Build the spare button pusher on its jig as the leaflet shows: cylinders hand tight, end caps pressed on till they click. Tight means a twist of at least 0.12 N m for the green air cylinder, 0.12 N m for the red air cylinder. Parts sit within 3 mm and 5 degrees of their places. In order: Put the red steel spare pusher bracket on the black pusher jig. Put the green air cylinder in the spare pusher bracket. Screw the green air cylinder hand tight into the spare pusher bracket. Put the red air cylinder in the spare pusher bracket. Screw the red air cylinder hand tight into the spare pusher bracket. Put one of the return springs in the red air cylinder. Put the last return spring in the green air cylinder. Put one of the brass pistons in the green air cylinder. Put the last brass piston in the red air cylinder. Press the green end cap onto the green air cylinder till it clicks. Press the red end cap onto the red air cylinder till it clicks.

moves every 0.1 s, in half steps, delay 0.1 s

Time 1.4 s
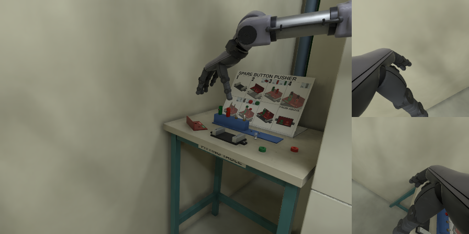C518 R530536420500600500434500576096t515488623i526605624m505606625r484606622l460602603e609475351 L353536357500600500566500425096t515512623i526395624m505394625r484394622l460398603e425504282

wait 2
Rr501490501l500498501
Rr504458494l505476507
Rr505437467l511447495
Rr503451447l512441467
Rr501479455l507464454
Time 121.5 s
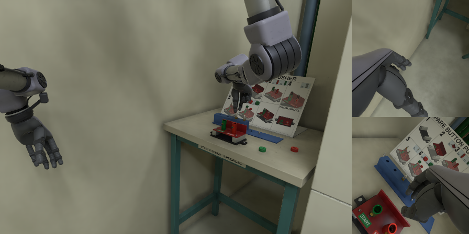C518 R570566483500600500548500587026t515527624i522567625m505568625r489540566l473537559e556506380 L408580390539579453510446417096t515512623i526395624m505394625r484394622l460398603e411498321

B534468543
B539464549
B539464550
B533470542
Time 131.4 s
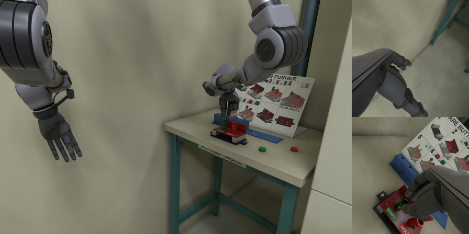C518 R557575481500600500549500587015t515532624i522562625m505562626r489541563l473537557e561500384 L420580403547579461526446420096t515512623i526395624m505394625r484394622l460398603e436498335

Rr500500502
Rl500500501
R500492500t500496500i500504500m500504500
R500478500
R500462513
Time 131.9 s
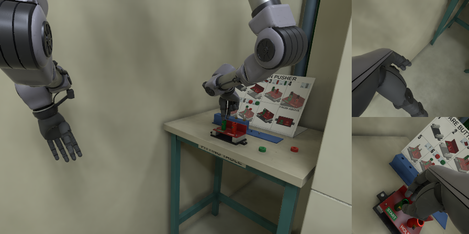C518 R557574481500600500549500587017t515531624i522563625m505563625r489540566l473537559e561500384 L420580403547579461526446420096t515512623i526395624m505394625r484394622l460398603e436498335

R498450535
R497456565
R497474586
R495492585
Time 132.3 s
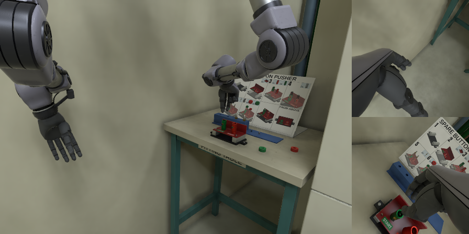C518 R556566488499600500549500587023t515528624i522566625m505566626r489540566l473537559e563501388 L420580403547579461526446420096t515512623i526395624m505394625r484394622l460398603e436498335

R497498565
R498500538
R501500517
hold
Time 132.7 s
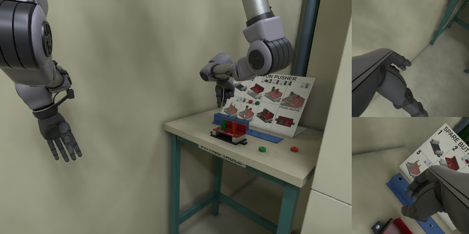C518 R556565502499600500549500587023t515528624i522566625m505566626r489540566l473537559e562506401 L420580403547579461526446420096t515512623i526395624m505394625r484394622l460398603e436498335

hold
hold
B497503495
B491510483
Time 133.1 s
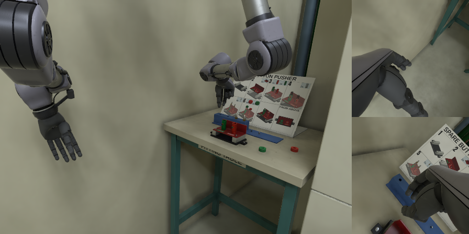C518 R556565502500600500549500587023t515528624i522566625m505566626r489540566l473537559e562506401 L420580403547579461526446420096t515512623i526395624m505394625r484394622l460398603e436498335

B482520465
B474529448
R497502497 B469536437
B467539432
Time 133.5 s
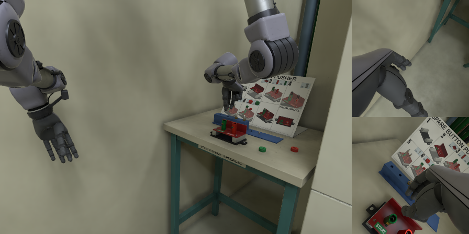C518 R562565483499600500559500581023t515528624i522566625m505566626r489540566l473537559e558506386 L416580400542579456517446418096t515512623i526395624m505394625r484394622l460398603e427498332

B469538435
B473532444
B480523458
B489512478
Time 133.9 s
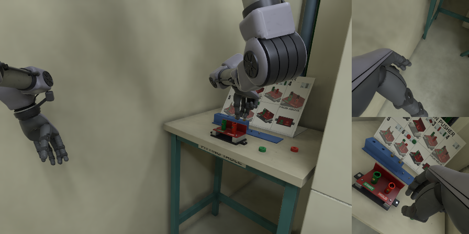C518 R566565452499600500572500570023t515528624i522566625m505566626r489540566l473537559e545506356 L408580396534579449502446416096t515512623i526395624m505394625r484394622l460398603e406498327

hold
hold
hold
hold
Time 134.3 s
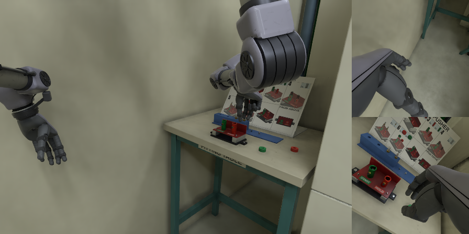C518 R566565449500600500573500568023t515528624i522566625m505566626r489540566l473537559e541506350 L407580396533579449500446416096t515512623i526395624m505394625r484394622l460398603e401498326

R499500498
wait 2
R501500504
R504502523500496500500
R509502548500492500500
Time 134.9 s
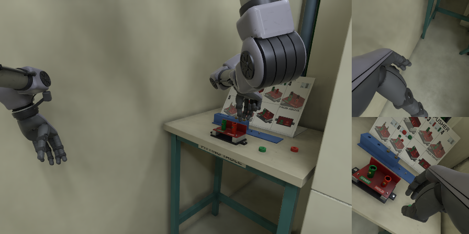C518 R566565449500600500573500568023t515528624i522566625m505566626r489540566l473537559e541506351 L407580396533579449500446416096t515512623i526395624m505394625r484394622l460398603e401498326

R516502575500490500500
R519504591500488500500
R519502604500486500500
R520502608502484499500
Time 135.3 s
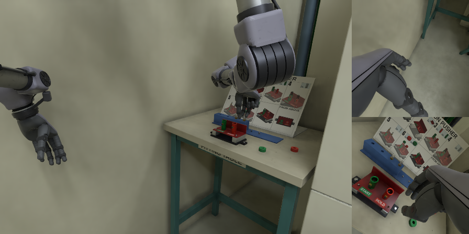C518 R569566462499600500569501573023t515528624i522566625m505566626r489540566l473537559e543508363 L407580396533579449500446416096t515512623i526395624m505394625r484394622l460398603e401498326

R520502605502486499500
R519504604500486500500
R520504605500486500500
R523502606502484499500
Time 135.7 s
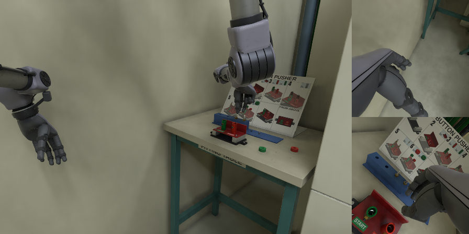C518 R573567484499600500561501580023t515528624i522566625m505566626r489540566l473537560e544509385 L407580396533579449500446416096t515512623i526395624m505394625r484394622l460398603e401498326

R522504601502484499500
R521508594502486499500
R514518569502490499500
R508526538502494499500
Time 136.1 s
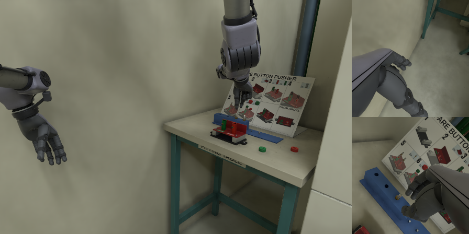C518 R578568505499600500551501586023t515528624i522566625m505566626r489540566l473537560e543503408 L407580396533579449500446416096t515512623i526395624m505394625r484394622l460398603e401498326

R502524512
R500510503
hold
hold
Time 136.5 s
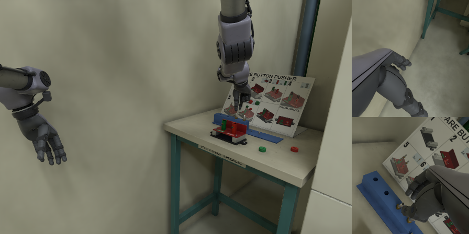C518 R579571510500600500549500587023t515528624i522566625m505566626r489540566l473537560e542500415 L407580396533579449500446416096t515512623i526395624m505394625r484394622l460398603e401498326

hold
hold
R501500502
R503500503
hold
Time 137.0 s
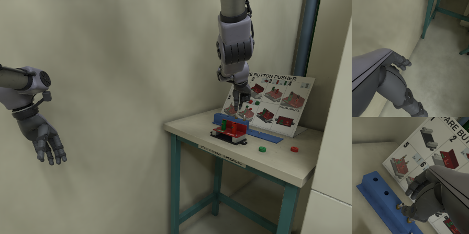C518 R579571510500600500549500587023t515528624i522566625m505566626r489540566l473537560e542500415 L407580396533579449500446416096t515512623i526395624m505394625r484394622l460398603e401498326

hold
hold
R499518498499500498500
R497536497
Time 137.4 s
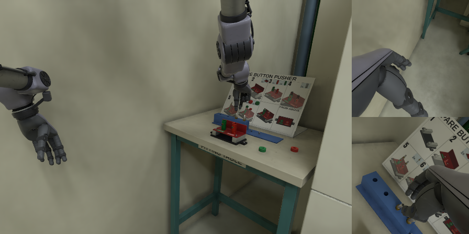C518 R580571511500600500549500587023t515528624i522566625m505566626r489540566l473537560e542499416 L407580396533579449500446416096t515512623i526395624m505394625r484394622l460398603e401498326

R496540498
R496532498
R498518501
hold
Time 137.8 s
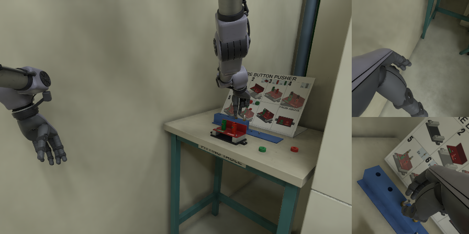C518 R579579510500600500549500587023t515528624i522566625m505566626r489540566l473537560e540498419 L407580396533579449500446416096t515512623i526395624m505394625r484394622l460398603e401498326

hold
Rt500502500i500499500m500498500
Rt500506500i500496500m500495500
Rm500495500
Rt500505500i500496500m500494500
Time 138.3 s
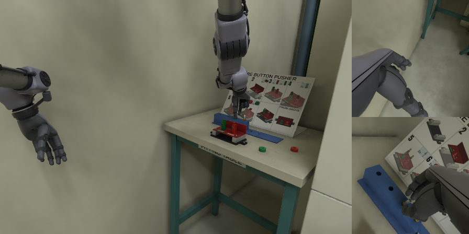C518 R579579510500600500549500587020t515530624i522565625m505564626r489540566l473537560e540497420 L407580396533579449500446416096t515512623i526395624m505394625r484394622l460398603e401498326

Rt500504500i500496500m500494500
Rt500504500i500496500m500494500
Rt500504500i500496500m500494500
Rt500504500i500496500m500494499
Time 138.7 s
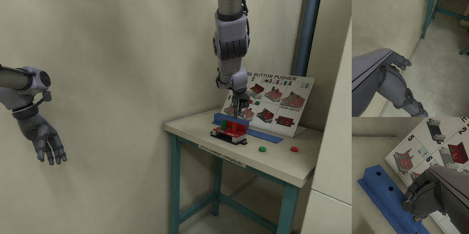C518 R579579510500600500549500587007t515536624i522559625m505556626r489540566l473537560e540497420 L407580396533579449500446416096t515512623i526395624m505394625r484394622l460398603e401498326

Rt500499500i500495500m500499499
Rt500499500i500495500
Rt500503499i500499500m500498499
Rt501510497i500499499m500495499r500500499l500500499
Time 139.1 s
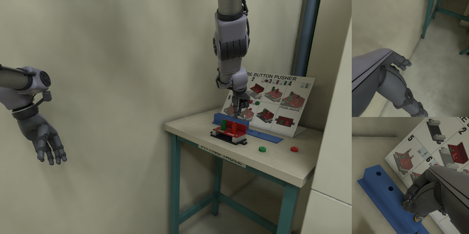C518 R579579510501600500549500587004t515536625i521555626m505554625r489540566l473537560e540497420 L407580396533579449500446416096t515512623i526395624m505394625r484394622l460398603e401498326

Rt501514496i500498498m500494498r500500497l500500497
R500496500i500496498
R500482500t500510497i500494498r500500497l500500497
R502460499i499493498r500500497l500500498
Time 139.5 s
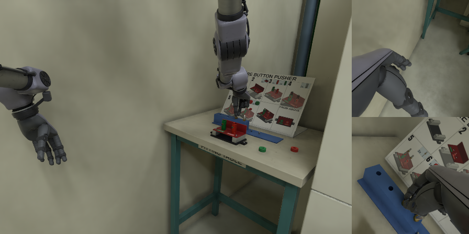C518 R579579510500600500549500587000t516540624i521557625m505551625r489540563l473538557e540497420 L407580396533579449500446416096t515512623i526395624m505394625r484394622l460398603e401498326

R499430496l500500498
R493412485t501510496i499492497m500495497r500500497l500500498
R471424462501498502500t501511496l500501498
R450450435503498500500t501512495i499491496m500494497r500501497l500501498
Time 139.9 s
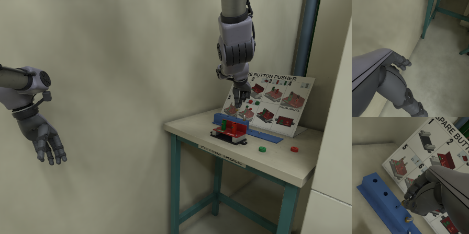C518 R578566509501600500549499587000t515540624i521556625m505551625r489540560l473538554e543501411 L407580396533579449500446416096t515512623i526395624m505394625r484394622l460398603e401498326

R434470415504500502500i499492497m500495498l500501498
R431476412504500502500r500501498
R432478413504500502500t501512496r500501499l500501499
R439486418503500500500
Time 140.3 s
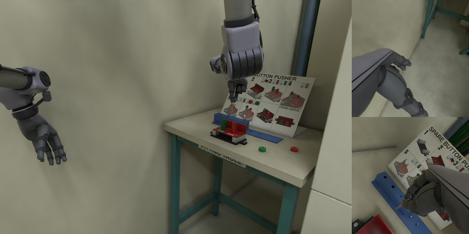C518 R567557494501600504549497587000t515541623i521556625m505550624r488541557l473539552e541509391 L407580396533579449500446416096t515512623i526395624m505394625r484394622l460398603e401498326

R456508441503500500500i499490496m500498499r500501499l500501499
R473526465
R488524486
hold
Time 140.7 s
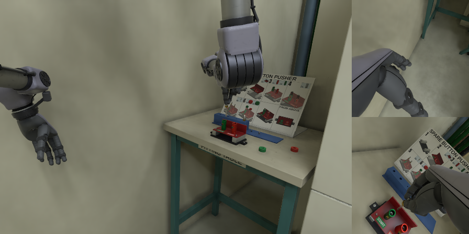C518 R557558482501600506549494587000t515541624i521556625m505548624r488543556l472540551e535511377 L407580396533579449500446416096t515512623i526395624m505394625r484394622l460398603e401498326

hold
hold
hold
R499504498503500503500m500499500
R499506498504500505500
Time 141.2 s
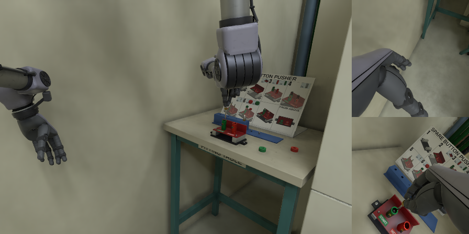C518 R557559481500600506549495587000t515541624i521556625m505548624r488543556l472540551e534511376 L407580396533579449500446416096t515512623i526395624m505394625r484394622l460398603e401498326

R499510496504500505500
R499510496502500506500
R499510496502500506500
R502508499503500503500
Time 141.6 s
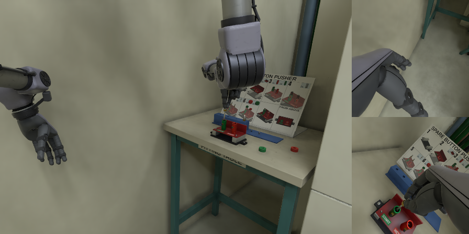C518 R556561480496600508549495587000t515541624i521556625m505548624r488543556l472540551e535511374 L407580396533579449500446416096t515512623i526395624m505394625r484394622l460398603e401498326

R502510499
R500510500501500502500
R500512500
R500512500
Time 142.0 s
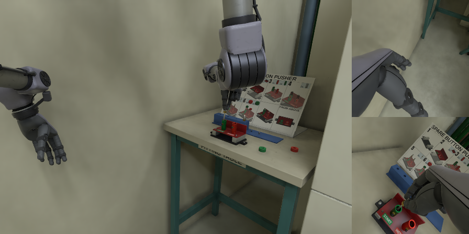C518 R556563480495599509549494587000t515541624i521556625m505548624r488543556l472540551e536511374 L407580396533579449500446416096t515512623i526395624m505394625r484394622l460398603e401498326

R500512500
R500512500
R500512500
R498510501i499489496m500500499
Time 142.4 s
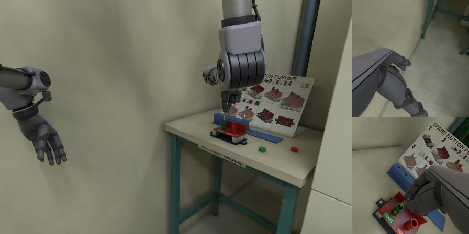C518 R556566480495599509549494587000t515541624i521556625m505548624r488543556l472540551e535511374 L407580396533579449500446416096t515512623i526395624m505394625r484394622l460398603e401498326

R498510501
R500510500
R500510500
R500510500
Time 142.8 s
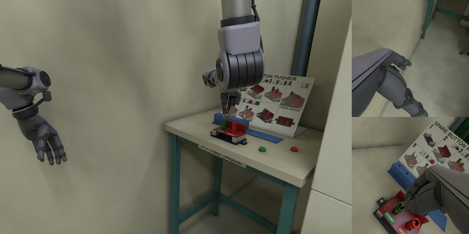C518 R556568480495599509549494587000t515541624i521556625m505549624r488543556l472540551e535511374 L407580396533579449500446416096t515512623i526395624m505394625r484394622l460398603e401498326

R500510500
R502510499
R500506500i499488495m500500501
hold
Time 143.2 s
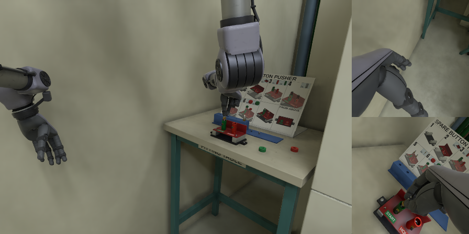C518 R556570480495599509549494587000t515541624i521556625m505549624r488543556l472540551e534511375 L407580396533579449500446416096t515512623i526395624m505394625r484394622l460398603e401498326

R500500500
hold
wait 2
R500502500
R499504498
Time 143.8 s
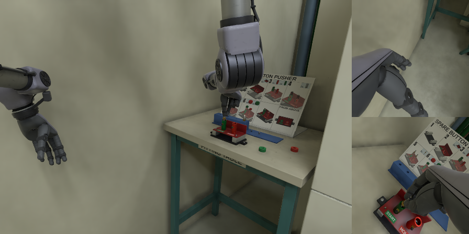C518 R556570480495599509549494587000t515541624i521556625m505549625r488543556l472540551e534511375 L407580396533579449500446416096t515512623i526395624m505394625r484394622l460398603e401498326

hold
R498504501
R500504500
R500504500
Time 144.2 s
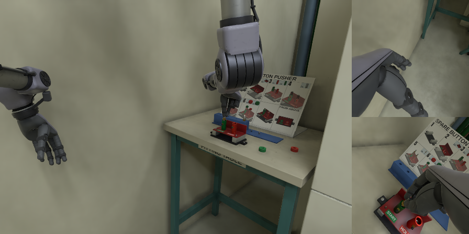C518 R556571480495599509549494587000t515541624i521556625m505549625r488543556l472540551e534511375 L407580396533579449500446416096t515512623i526395624m505394625r484394622l460398603e401498326

R500504500
R500504500
R500504500
hold
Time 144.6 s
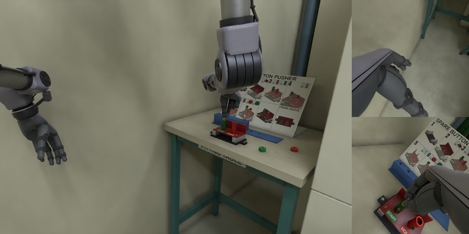C518 R556572480495599510549494587000t515541624i521556625m505549625r488543556l472540551e534511375 L407580396533579449500446416096t515512623i526395624m505394625r484394622l460398603e401498326

hold
R499504498t503510496m500501500
hold
hold
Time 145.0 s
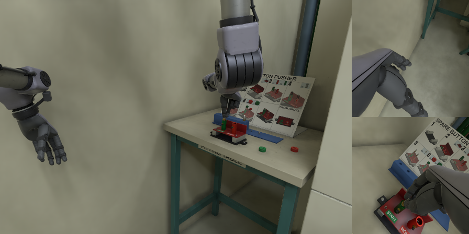C518 R556572480495599510549494587000t515541624i521556625m505549624r488543556l472540551e534511375 L407580396533579449500446416096t515512623i526395624m505394625r484394622l460398603e401498326

Ri499490496m500501501
hold
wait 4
R498504494
hold
